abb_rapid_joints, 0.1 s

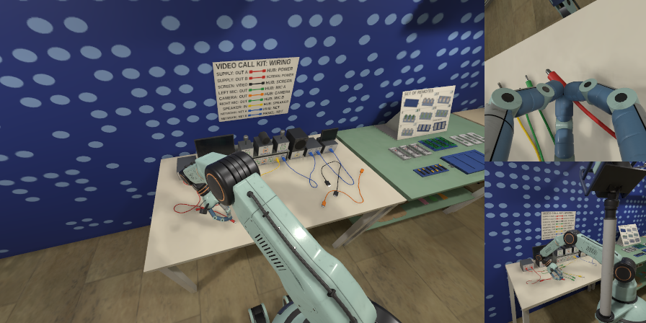R joints -27 59 68 -13 91 -8, 403 167 54, -53 -48 -70, 52 46 -72, 2, tips 0 -11 146, 8 3 143, -8 3 143. Torso joints 277. Base. Head -14 44. Camera 52 190 731, 70 -17 -69, -24 -97 0
MoveAbsJ [-26.8,58.6,68.4,-13.4,91.4,-8.4], vmax, fine, tool0;
g_MoveTo 1.9;
Set_thumb [0.0,-10.6,146.0];
Set_index [7.5,3.2,143.1];
Set_middle [-7.5,3.1,143.2];
Set_torso [276.7];
Set_base [0.0,0.0,0.0];
Set_head [-14.0,43.9];

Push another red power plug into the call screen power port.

MoveAbsJ [-26.7,58.8,68.3,-13.4,91.5,-8.4], vmax, fine, tool0;
g_MoveTo 0.0;
Set_thumb [0.0,-10.5,145.9];
Set_index [0.6,2.0,139.7];
Set_middle [-1.1,1.6,140.0];
Set_base [0.2,0.0,0.0];
